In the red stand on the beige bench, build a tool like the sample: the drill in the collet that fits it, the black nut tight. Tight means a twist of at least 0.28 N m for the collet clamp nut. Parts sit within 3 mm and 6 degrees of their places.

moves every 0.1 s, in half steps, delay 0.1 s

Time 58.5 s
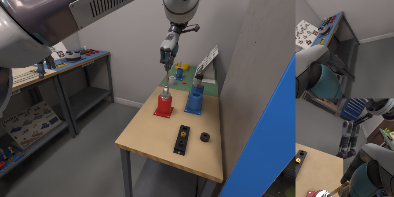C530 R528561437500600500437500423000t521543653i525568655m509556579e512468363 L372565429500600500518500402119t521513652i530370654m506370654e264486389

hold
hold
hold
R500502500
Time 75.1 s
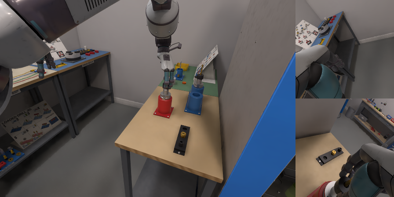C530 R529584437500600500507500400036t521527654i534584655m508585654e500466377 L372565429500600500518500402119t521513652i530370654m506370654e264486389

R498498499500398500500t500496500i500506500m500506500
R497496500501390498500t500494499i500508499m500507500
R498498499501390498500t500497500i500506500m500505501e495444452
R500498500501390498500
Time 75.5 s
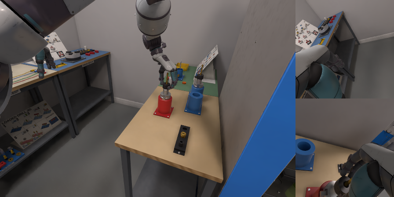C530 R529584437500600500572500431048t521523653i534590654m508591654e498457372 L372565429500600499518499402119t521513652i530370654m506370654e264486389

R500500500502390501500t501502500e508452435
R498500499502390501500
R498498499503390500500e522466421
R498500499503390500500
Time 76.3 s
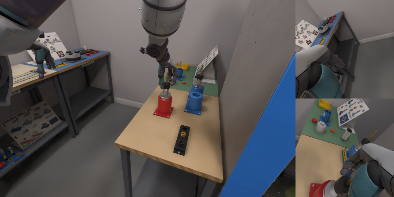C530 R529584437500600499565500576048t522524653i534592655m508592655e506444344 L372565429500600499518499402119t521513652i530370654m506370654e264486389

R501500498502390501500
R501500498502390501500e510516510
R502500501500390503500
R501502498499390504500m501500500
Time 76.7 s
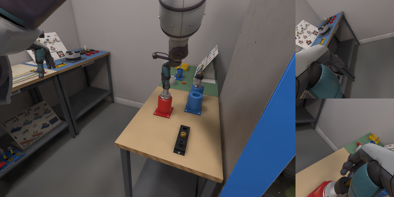C530 R528584437502600500490500599048t522524653i534592655m508592655e509445340 L372565429500600500518500402119t521513652i530370654m506370654e264486389

R502502497499390504500
R504500498499390504500
R504500498499390502500
R501502498497390500500
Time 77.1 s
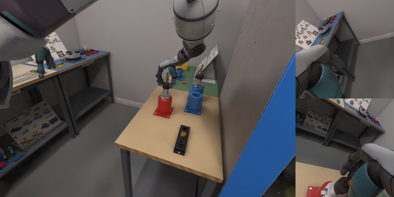C530 R529584437501600501421500561048t522524653i534592655m509592655e513456347 L372565429500600500518500402119t521513652i530370654m506370654e264486389

R500502500497390500500
R503502500496392502500e493560573
R503500500496392502500
R502500501497390500500
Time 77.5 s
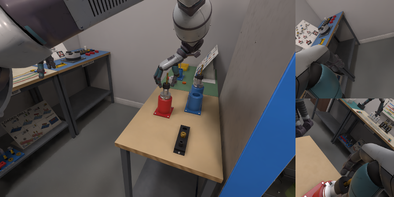C530 R529584437500600501401500485048t522524653i534592655m509592655e515469360 L372565429500600500518500402119t521513652i530370654m506370654e264486389

R500500500498390499500e457512573
R498500499498390499500
R497498500497390498500
R499498502497390498500
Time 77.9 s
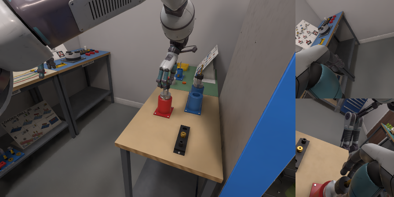C530 R529585437499600501443501418048t522524653i534592655m509592655e508473373 L372565429500600500518500402119t521513652i530370654m506370654e264486389

R499500502498390499500
R500500500498390499500e465450505
R501498498498390499500
R498496499500390497500
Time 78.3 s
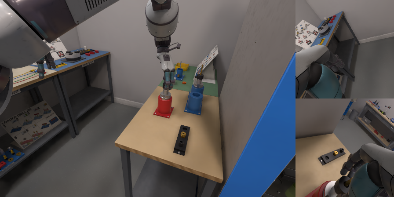C530 R529585437499600500520501402048t522524653i534592655m509592655e501465377 L372565429500600499518500402119t521513652i530370654m506370654e264486389

R498498499501390498500
R500498500501390498500
R500500500501390498500e500446446
R498500499501390498500
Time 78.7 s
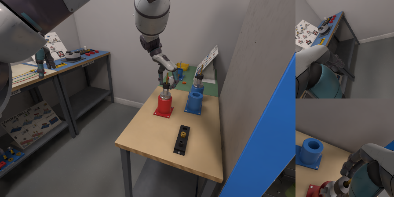C530 R529584437499600500585500447048t522524653i534592655m509592655e499454369 L372565429500600499518499402119t521513652i530370654m506370654e264486389

R498498499503390500500
R498500499502390501500e521468419
R500500497502390501500
R500500497503390500500
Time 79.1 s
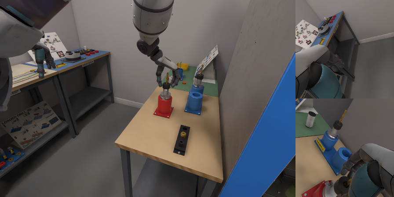C530 R529584437500600499597501525048t522524653i534592655m509592655e502446355 L372565429500600499518499402119t521513652i530370654m506370654e264486389

R498500499503390502500
R498502499503390502500e525498440
R501500498503390502500
R501500498502390501500
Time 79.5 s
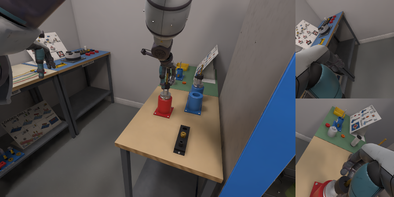C530 R528584437500600499549500587048t522524653i534592655m509592655e507444341 L372565429500600500518500402119t521513652i530370654m506370654e264486389

R503500500502390501500
R503500500500392503500
R502500497499420504500e506524531
R502502497499462504500
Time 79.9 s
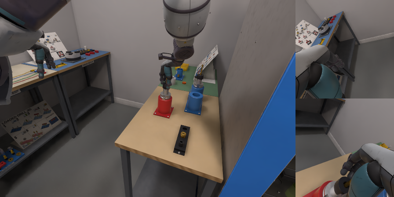C530 R528584437501600500473500596048t522524653i534592655m509592655e509447341 L372565429500600500518500402119t521513652i530370654m506370654e264486389

hold
hold
R501498498500500500500i500498500m500499500
Rt500504500i500495500m500495500
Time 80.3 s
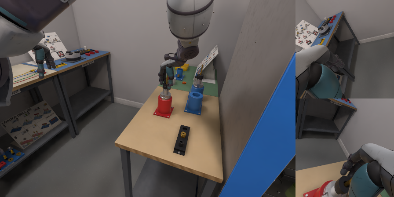C530 R529584437500600500464500593048t522524653i534592655m509592655e510449344 L372565429500600500518500402119t521513652i530370654m506370654e264486389

Rt500505500i500493500m500494500
Ri500493500m500494500
Rt500504500m500495500
Rt500504500i500499500
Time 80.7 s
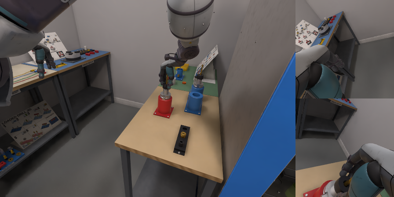C530 R529584437500600500464500593037t522528653i534585655m509586655e510449344 L372565429500600499518500402119t521513652i530370654m506370654e264486389

Rt500508498i499494498m499496498
Rt502521495i498487497m499490496
Rt502521494i498487496m499489495
R500500500500528500500t502519495i498488497m500490496
R499500502500572500500t502521495i498488497
R500498500500598497500t502525493i498487496m500489496
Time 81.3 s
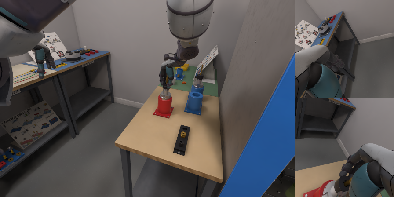C530 R529585437499600500471500596033t522530653i534583655m509584654e510448343 L372565429500600499518500402119t521513652i530370654m506370654e264486389

R500498500500604497500t502528492i498485496m499488496
R500500500500606497500t502527492
R500500500500608497500t502526492i498486496m499489496e514514496
R500500500500608497500t502525493e499512530
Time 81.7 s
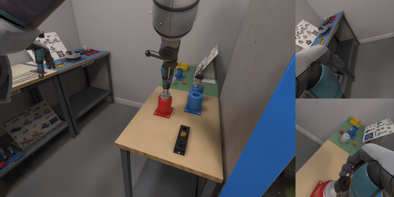C530 R529585437499600500544501590032t522531653i534583654m508583654e509445338 L372565429500600499518500402119t521513652i530370654m506370654e264486389

R500500500500608497500t502523494i498487497m500490497
R500500500498608499500t501522494i498488497m500491497e477512577
R500500500498610499500t501521494
R500500500497610498500t501519495i498489497m500492497
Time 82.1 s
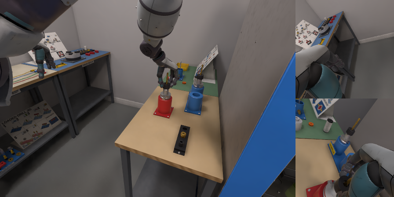C530 R529584437499600501595501530032t522531653i534583655m508583654e508448347 L372565429500600500518500402119t521513652i530370654m506370654e264486389

R501500498497608498500t501518495i498490497m500493497
R501500498497608500500t500518496m500493498e479538578
R501500498497608500500
R500500500497608500500t501523494i498489497m500492497
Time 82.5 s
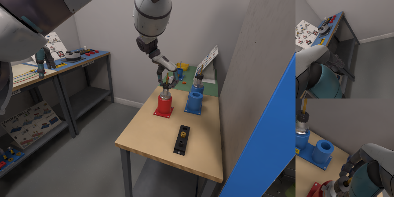C530 R529585437500600501588501452033t522530653i534583654m509583654e504455364 L372565429500600500518500402119t521513652i530370654m506370654e264486389

R500500500497608500500
R501500498499608502500
R501500498499608502500
R501500498499608502500
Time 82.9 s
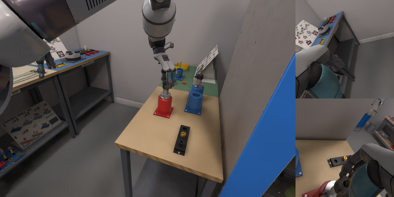C530 R529585437500600501526501403032t521530653i534583654m509583654e503465374 L372565429500600500518500402119t521513652i530370654m506370654e264486389

R501500498500608500500
R501500498500610500500
R501500498499610502500
R501500498502608501500e540512450
